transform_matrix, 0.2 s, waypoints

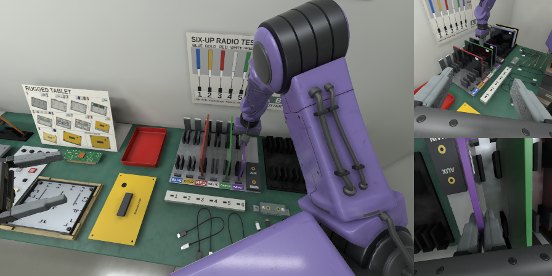R 460 -325 947, -1 0 -100, 48 88 0, 12. L 383 222 1185, 13 -93 -33, -98 -7 -17, 94. Base. Head -21 52. Camera 119 -26 1526, 57 -22 -79, -36 -93 0
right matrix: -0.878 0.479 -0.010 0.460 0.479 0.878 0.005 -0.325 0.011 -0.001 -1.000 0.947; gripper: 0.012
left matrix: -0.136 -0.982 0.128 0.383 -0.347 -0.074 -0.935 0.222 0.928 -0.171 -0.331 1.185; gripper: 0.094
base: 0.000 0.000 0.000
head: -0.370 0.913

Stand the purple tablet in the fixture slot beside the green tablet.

right matrix: -0.877 0.481 -0.011 0.461 0.481 0.877 0.007 -0.325 0.013 0.000 -1.000 0.954; gripper: 0.034
left matrix: -0.135 -0.983 0.128 0.384 -0.347 -0.074 -0.935 0.221 0.928 -0.171 -0.331 1.185
